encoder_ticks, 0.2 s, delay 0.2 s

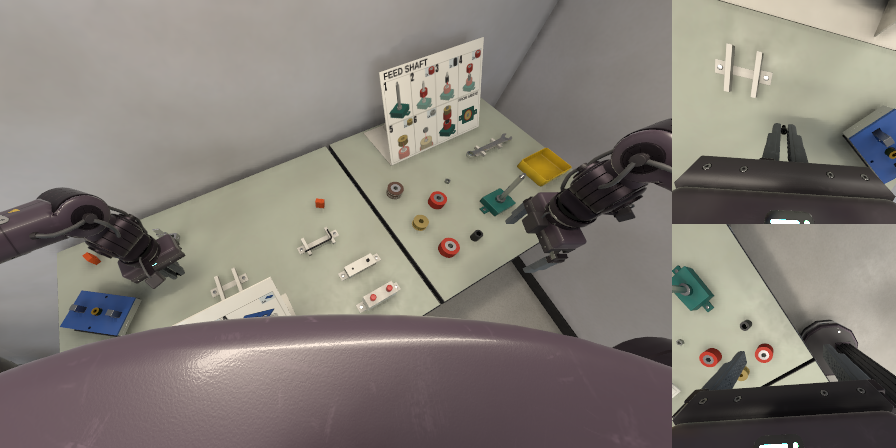R joints 121 89 -132 113 -79 -4 -156, 359 -421 193, 0 0 -100, -100 0 0, 110. L joints 71 85 -103 110 -60 -12 149, 335 404 88, 0 0 -100, -59 81 0, 9. Torso joints 852. Base. Camera 119 -1 725, 48 -1 -88, -1 -100 0
3423,3056,542,3335,1149,2005,274,110,2858,3009,875,3298,1362,1913,3738,9,852,0,0,2048

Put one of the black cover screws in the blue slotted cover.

3422,3055,542,3334,1150,2005,274,110,2817,3100,886,3176,1413,1998,3801,0,852,0,0,2048
